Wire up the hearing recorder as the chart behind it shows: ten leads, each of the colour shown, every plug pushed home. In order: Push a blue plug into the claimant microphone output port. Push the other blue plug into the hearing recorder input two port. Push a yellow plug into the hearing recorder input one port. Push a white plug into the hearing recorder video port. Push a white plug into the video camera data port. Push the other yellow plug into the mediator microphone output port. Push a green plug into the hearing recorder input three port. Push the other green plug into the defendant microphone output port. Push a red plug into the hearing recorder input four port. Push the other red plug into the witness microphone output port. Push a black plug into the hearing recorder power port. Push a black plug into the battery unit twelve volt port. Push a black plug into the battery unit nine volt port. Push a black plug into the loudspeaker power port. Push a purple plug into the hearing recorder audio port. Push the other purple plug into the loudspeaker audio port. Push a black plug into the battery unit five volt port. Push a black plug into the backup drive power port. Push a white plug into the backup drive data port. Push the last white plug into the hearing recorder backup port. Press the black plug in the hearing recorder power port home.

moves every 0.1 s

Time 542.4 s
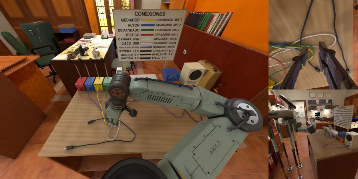C541 R476611317479598507470501404026e578568296 E500541

R463501480500490500500
R463500479500490500500
R464499480499490500500
R464501481499490500500e466487531
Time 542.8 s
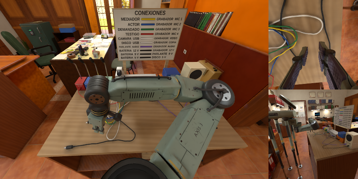C541 R461610308479598504485501401026e565561310 E500541

R463502481500490501500
R462501481500490501500
R464500482500491500500
R465500483500491500500e457488523
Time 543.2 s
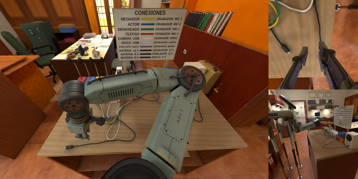C541 R445611300479598501498501400026e547555322 E500541

R468501483500491500500
R472501484499492500500
R476501487499493501500
R480501490500495501500e476495507
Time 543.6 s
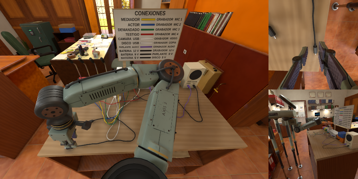C541 R434612294480598498509500400026e532552329 E500541

R486501493500496501500
R491500496
R495500498500499500500
hold
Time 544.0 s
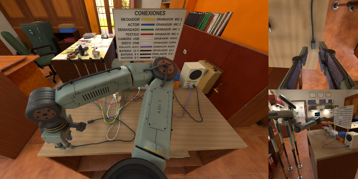C541 R430612293480598498512500401026e526551330 E500541

R500500500
hold
hold
hold
R500502500
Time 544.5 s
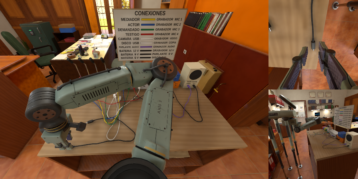C541 R431612293480598498512500401026e526551330 E500541

R500505500500499500500
R500508500
R500511499499498500500
R500514500
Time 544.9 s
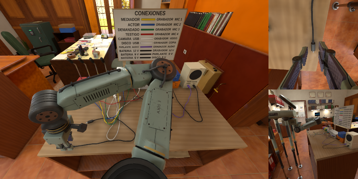C541 R431615293480598497514500401026e526553331 E500541

R500517501
R500516501500499500500e500504501
R500513500
R500509500
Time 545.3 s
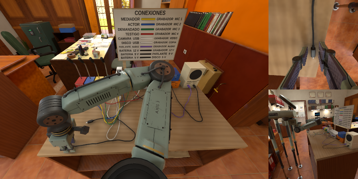C541 R431621293480598496515499401026e525555332 E500541

R500505500
R500503500
hold
hold
R500501500500500500481
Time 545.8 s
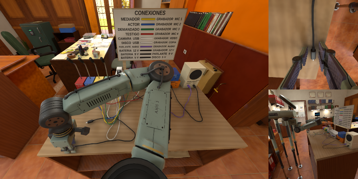C541 R431622293480598496515499401026e525555332 E500541

hold
hold
R500500500
hold
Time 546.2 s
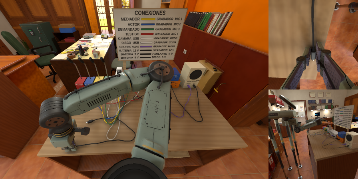C541 R431622293480598496515499401013e525555332 E500541

hold
hold
hold
hold
hold
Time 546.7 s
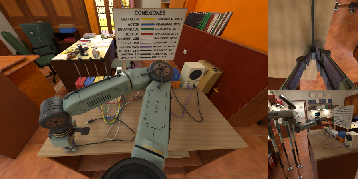C541 R431622293480598496515500401012e525555332 E500541

R501497501500501500500
R502494501500502500500
R504488501500503499500
R506483502500504498500
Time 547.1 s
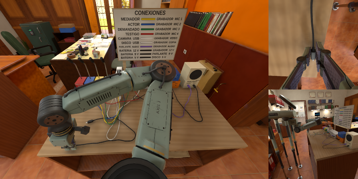C541 R432619293480598497512500401012e526554331 E500541

R509476503501506498500
R511472503501507497500e507492496
R512471503500508497500e506500499
R514473504499509497500
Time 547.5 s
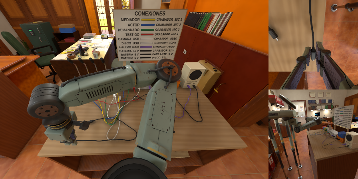C541 R436608294483599500501500400012e530552330 E500541

R518477506500510497500
R521479507500510496500
R522485508499511497500
R523490508499512497500
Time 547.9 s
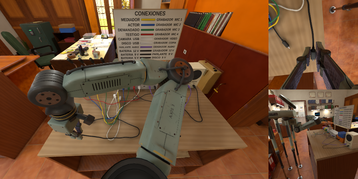C541 R445600297487599501486499401012e537550325 E500541

R524494508499512498500
R524495508499512498500
R523496508499512498500
R523497508499513497500e522497484
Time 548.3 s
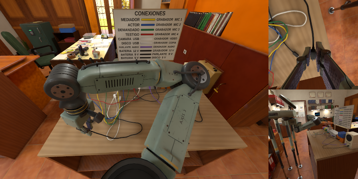C541 R455598301490599502469499405012e547550320 E500541

R524497508499513497500
R524497507499512498500
R524497508499512498500
R525497508499512498500
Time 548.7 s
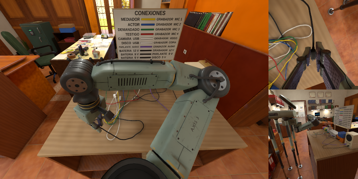C541 R465597304493600502452498412012e557550313 E500541

R525496509499512498500e521499481
R525496509499513497500
R525497508499513497500
R525497508499512498500
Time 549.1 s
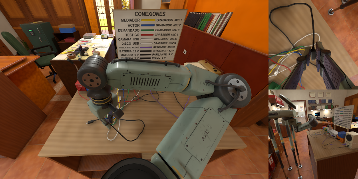C541 R476596308497600501437499422012e566551305 E500541

R526497508500512498500e519502476
R527497508500512498500e519496470
R527498507500512498500
R526499507500512499500e517501473
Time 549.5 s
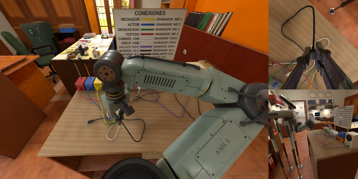C541 R487594311499600501425500434012e574551294 E500541

R526501506501512500500
R527502505501512500500
R526503504501512500500
R527504503502512499500
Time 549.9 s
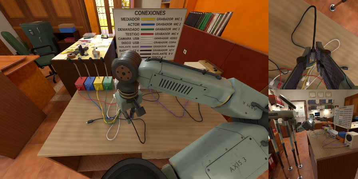C541 R498595313498600503414500449012e581554283 E500541

R527504502502512500500
R527504502502511500500e513509470
R527504502502511500500
R527504503502511500500e509501465
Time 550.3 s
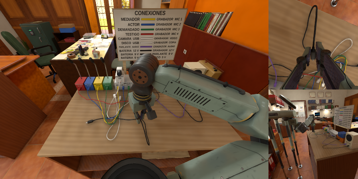C541 R509597314499600506407501464012e587559270 E500541

R527504502502512500500
R528504502502512500500e506504467
R527505502502511500500e504501465
R527505502502511500500e501493462
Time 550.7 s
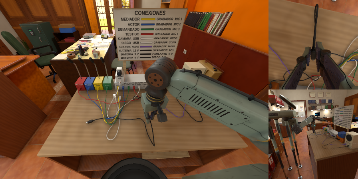C541 R521599315499600509402501480012e589559256 E500541

R527505502502512500500
R528504502502512500500
R528504503501512501500e501507476
R527504504501511500500
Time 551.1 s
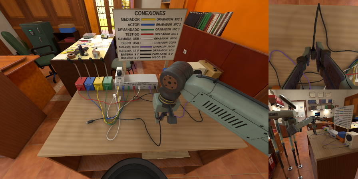C541 R532601316500599511400500497012e590561244 E500541

R528504505502511500500
R529505507502510500500
R530505511502510500500
R529505514502509499500e500504493
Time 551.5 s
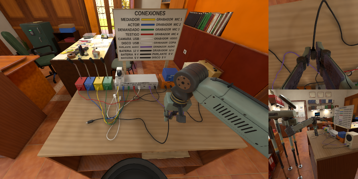C541 R544603320501599513401500512012e590565237 E500541

R529505518502507499500
R529506521502506499500
R529507525503505499500
R528507527503504499500e502503509
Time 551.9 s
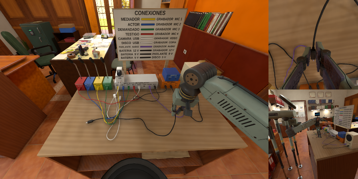C541 R557605329503599516402500520012e590567238 E500541

R526507528503503499500
R526507529502503499500
R524508529502502499500
R523507529502502499500
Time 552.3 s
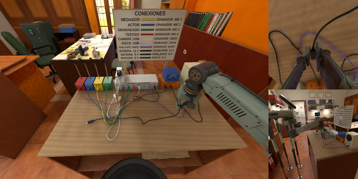C541 R567609340504598518403500524012e591569245 E500541

R520506525502502499500e501502514
R516504521502501499500
R511503514502501499500
R506502509
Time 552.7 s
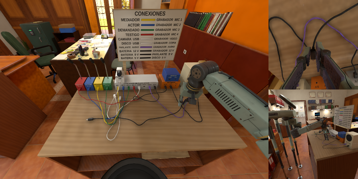C541 R573611348505598520403500526012e592570250 E500541

R503501504
hold
hold
hold
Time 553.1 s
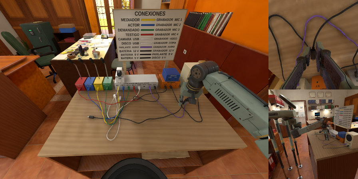C541 R574611349506598520403500526012e592571251 E500541

hold
hold
R502500499500501500500
R505500498500503500500
R509500497500506500500
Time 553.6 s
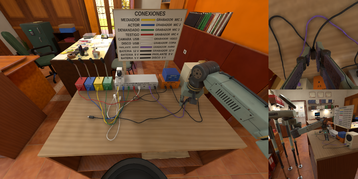C541 R575611348506598520404500529012e592571250 E500541

R512500496500509500500
R515501495500510500500
R516501495500511500500e499496493
R516501496500511500500
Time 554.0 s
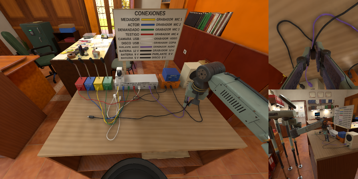C541 R582611346509598519410500543012e591569248 E500541

R516500495500511500500
R516500495500511500500
R517501494500511500500
R516501495500511500500
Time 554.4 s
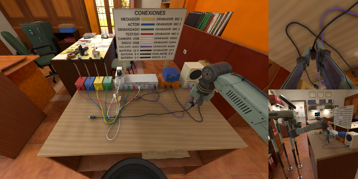C541 R588611344511598517417500557012e591569246 E500541

R515500495500511500500
R515499495500511499500e499495496
R516499495500511499500
R516500495500511500500
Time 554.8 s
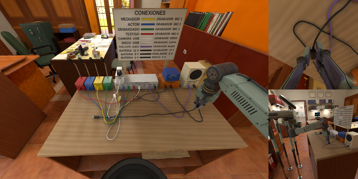C541 R595611342515598515427500569012e591568244 E500541

R515501495500511500500
R515501495500511500500
R515500495500511500500
R515500495500511500500e499496498
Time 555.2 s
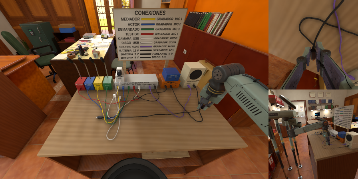C541 R601611340516598513439500580012e591568243 E500541

R515500495500511500500
R515500495500510499500
R516501495500511499500
R515501495500511500500
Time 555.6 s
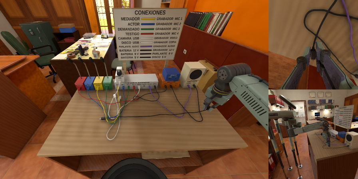C541 R607611338519598510453500588012e591566243 E500541

R515501495500511500500
R515501496500511500500
R514500496500509500500e500496501
R511500497500507500500
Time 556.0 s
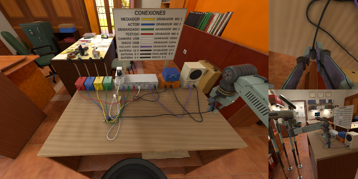C541 R613612336519598507466500594012e591567243 E500541

R507499498500505499500
hold
hold
R500500500
hold
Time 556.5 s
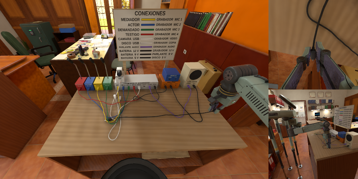C541 R615612336520598507469500595012e591566243 E500541

hold
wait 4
R501500500
R504500499500501501500
R507500498500502501500
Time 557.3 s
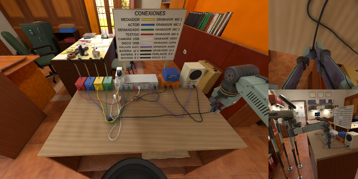C541 R616612336519598506470500595012e591566243 E500541

R510500497500503500500
R513500497500504499500
R514500497500504500500
R514500497500504500500
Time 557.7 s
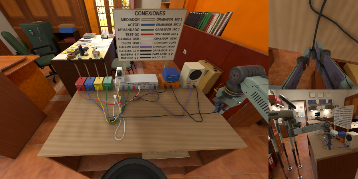C541 R621612334520598505475500597012e591567244 E500541

R514500497500504500500
R514500497500504499500
R515500497500503499500e500497501
R515500497500504500500
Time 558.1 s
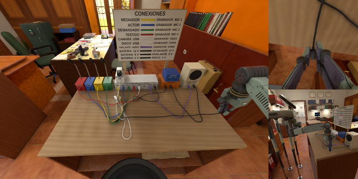C541 R627613333520598504480500598012e591567244 E500541

R515500497501504500500
R514500497500504500500
R512499498500503499500
R508499499500502499500
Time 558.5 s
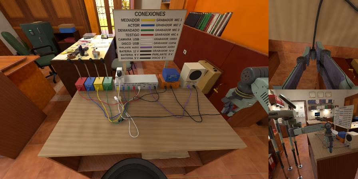C541 R632613332521598503485500599012e591567246 E500541

R505500499
hold
R501500500
hold
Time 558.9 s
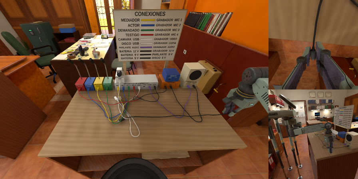C541 R633613332521598503485500599012e591567246 E500541

hold
hold
hold
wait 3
R498500501
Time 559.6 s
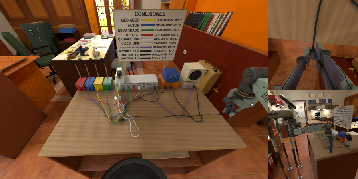C541 R633613332521598503485500599012e591567246 E500541

R497500503500498500500
R494500506500495500500
R490500508500492501500
R486499510500490500500
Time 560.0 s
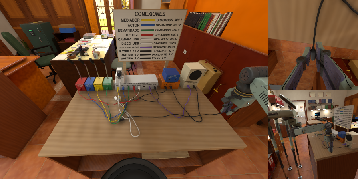C541 R631613334520598505479500598012e591568246 E500541

R483498512500488500500e499497503
R482499513500487500500
R483499513500487500500
R482499513500487501500
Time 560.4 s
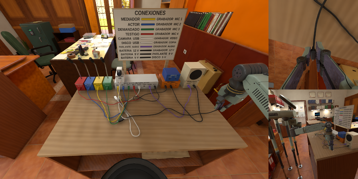C541 R623611339520598508462500592012e591566247 E500541

R482500513500487501500
R482500513500487500500
R482500513500487500500
R483499513500487500500e500498506
